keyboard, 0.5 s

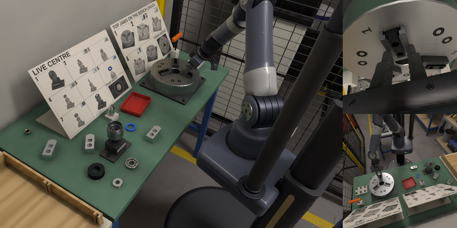R 165 756 1157, -41 88 22, -49 -1 -87, 24. Base. Camera 863, 7 67 74, 99 -11 0

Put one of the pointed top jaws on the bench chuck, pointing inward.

> a26 r50 s26 i5 q17 l6 z3
